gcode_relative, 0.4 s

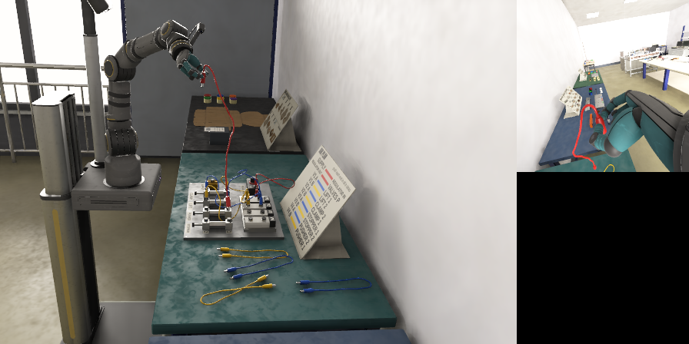R 371 -342 598, 73 -37 -58, -45 -89 0, 3, tips 16 28 90, 17 47 91, 6 38 53. Base. Camera 416 -1538 832, 9 92 -39, 100 -8 6

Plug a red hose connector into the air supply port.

G91 G1 X0.0 Y0.0 Z0.0 A0.0 B0.0 C0.0 S0.0
